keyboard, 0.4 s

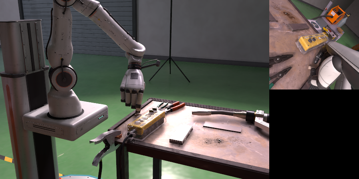R 11 463 1212, -1 100 1, -7 1 -100, 8, tips 24 45 154, 25 88 157, 9 61 105, -14 57 93, -30 56 85. Camera 486, 0 28 96, 100 1 0

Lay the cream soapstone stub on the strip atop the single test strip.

> d1 f21 x1
